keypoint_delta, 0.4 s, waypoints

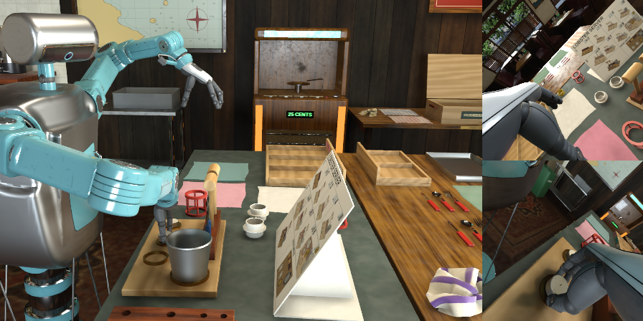R -209 554 1143, 0 100 0, -5 0 100, 32, tips 15 22 125, 21 69 126, 4 69 125. L -131 248 1484, 0 100 0, -99 0 16, 96, tips 15 12 123, 21 -106 124, 4 -106 125. Base. Camera 601, 0 28 96, 100 -1 0

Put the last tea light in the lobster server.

R501505502499500514501500485t500512498i500490498m500497499 B500500500
